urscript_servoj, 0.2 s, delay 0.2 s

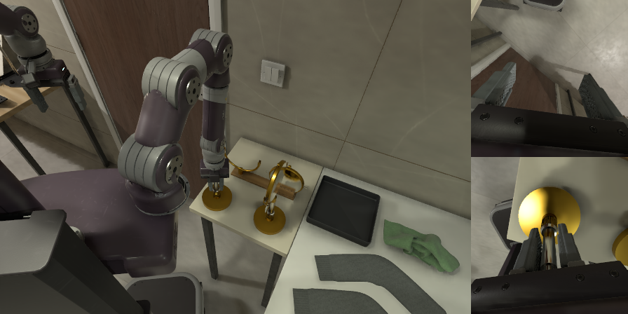R joints 30 44 36 113 0 -12 153, 273 -313 80, -1 0 -100, -6 -100 0, 26. L joints -19 -7 21 111 0 55 19, 338 92 419, 0 0 -100, 0 100 0, 94. Torso joints 842. Base. Camera -332 -322 891, 67 -7 -74, -10 -100 0
servoj([0.5265, 0.7610, 0.6234, 1.9783, 0.0072, -0.2160, 2.6696]) # right
rq_move(183) # right
servoj([-0.3335, -0.1309, 0.3737, 1.9358, 0.0011, 0.9621, 0.3327]) # left
rq_move(0) # left
set_torso([0.842])
set_base([0.000, 0.000, 0.0000])

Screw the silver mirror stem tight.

servoj([0.5222, 0.7604, 0.6235, 1.9775, 0.0172, -0.2130, 2.3415]) # right
